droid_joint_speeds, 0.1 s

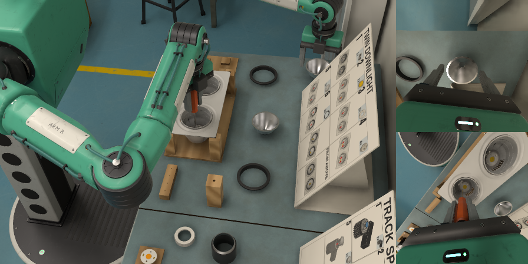R joints 86 28 -80 113 90 -99 -59, 489 -58 951, -1 0 -100, 59 80 0, 25. L joints 81 20 -78 41 -102 89 -79, 807 251 852, 0 0 -100, 98 -17 0, 87. Torso joints 569. Base. Camera 738 -957 1868, -18 65 -74, 98 19 -6

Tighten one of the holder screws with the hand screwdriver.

[0.00, -0.01, 0.00, 0.01, 0.00, 0.00, 0.01, 1.00, 0.00, 0.00, 0.00, 0.01, 0.00, 0.00, 0.00, 0.21, 0.000, 0.000, 0.000, 0.00]
